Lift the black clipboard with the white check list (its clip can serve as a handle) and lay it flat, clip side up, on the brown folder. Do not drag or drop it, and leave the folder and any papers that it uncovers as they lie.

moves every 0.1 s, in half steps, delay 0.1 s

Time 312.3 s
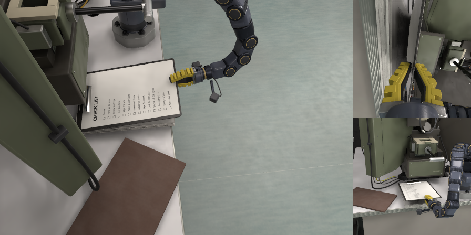C560 R498670384403505475495400499000e539622408

R492442498494500522500e509484507
R492452498495500519500
R495464499496500514500
R497480499498500508500
hold
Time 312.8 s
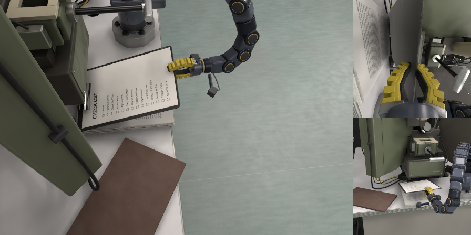C560 R496658383404490475510401502004e541618409

hold
R500500500499500503500
R503498498
R519496493499492503500
R540494488499484503500
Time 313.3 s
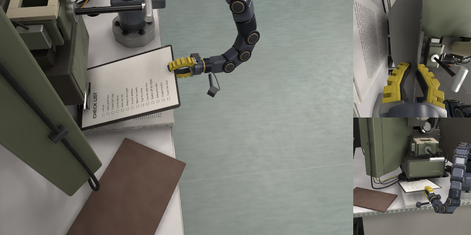C560 R497657383404489475511401502004e541618409

R561490481499476503500
R573486471501472502500e526496533
R577486450500470500500e525498522
R574488429498470501500e516506504
R554492410498472504500
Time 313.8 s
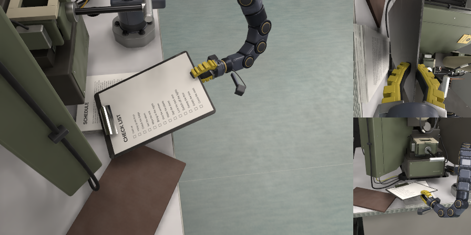C560 R515654373413491452508400505004e547617416

R534494401499474505500
R519498405500472504500
R508502414499466503500
R501506427498462501500
R498508441500464500500
